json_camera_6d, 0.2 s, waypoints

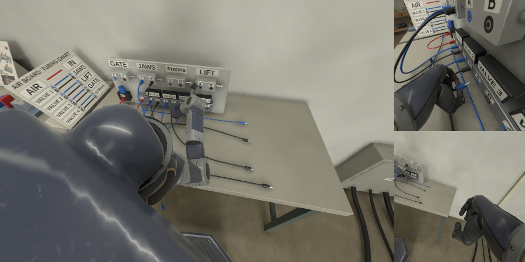R 571 322 49, -28 31 91, 30 -87 39, 10, tips 17 29 106, 18 64 108, 6 44 74, -10 40 66, -21 39 59. L -96 -108 897, 9 20 98, 98 14 -12, 1, tips 18 -36 106, 19 -58 108, 7 -45 63, -10 -43 56, -22 -42 51. Base. Head 50 50. Camera 1516, 0 -64 -77
{"right": {"position": [0.571, 0.322, 0.049], "rotation": [-0.912, -0.382, -0.150, 0.300, -0.870, 0.391], "gripper": 0.010, "thumb": [0.017, 0.029, 0.106], "index": [0.018, 0.064, 0.108], "middle": [0.006, 0.044, 0.074], "ring": [-0.010, 0.040, 0.066], "little": [-0.021, 0.039, 0.059]}, "left": {"position": [-0.096, -0.108, 0.897], "rotation": [0.159, -0.970, 0.184, 0.983, 0.138, -0.120], "gripper": 0.001, "thumb": [0.018, -0.036, 0.106], "index": [0.019, -0.058, 0.108], "middle": [0.007, -0.045, 0.063], "ring": [-0.010, -0.043, 0.056], "little": [-0.022, -0.042, 0.051]}, "base": [0.000, 0.000, 0.000], "head": [0.872, 0.872]}

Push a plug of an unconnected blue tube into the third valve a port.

{"right": {"position": [0.571, 0.322, 0.049], "rotation": [-0.912, -0.382, -0.149, 0.300, -0.870, 0.392], "gripper": 0.009, "thumb": [0.017, 0.030, 0.106], "index": [0.018, 0.064, 0.108], "middle": [0.006, 0.044, 0.074], "ring": [-0.010, 0.040, 0.066], "little": [-0.022, 0.040, 0.059]}, "left": {"position": [-0.094, -0.114, 0.903], "rotation": [0.159, -0.970, 0.184, 0.983, 0.138, -0.120], "gripper": 0.000, "thumb": [0.021, -0.058, 0.092], "index": [0.023, -0.037, 0.093], "middle": [0.007, -0.044, 0.064], "ring": [-0.010, -0.043, 0.056], "little": [-0.022, -0.042, 0.051]}, "base": [0.000, 0.000, 0.000], "head": [0.870, 0.872]}
